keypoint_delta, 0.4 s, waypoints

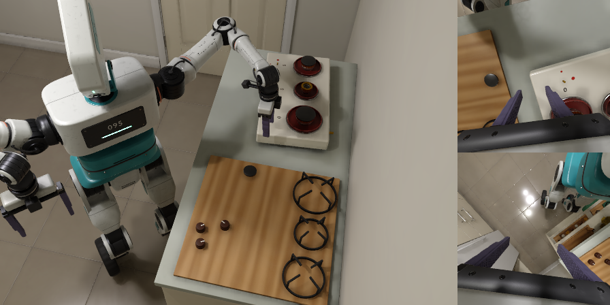R -515 1169 636, 0 100 0, 87 0 50, 128. L 155 1337 1129, 7 100 -1, 27 -1 96, 62. Base. Camera 1452, 0 80 60, 100 0 0

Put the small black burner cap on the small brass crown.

R500500500 L438556361509501490458500515 B500500500
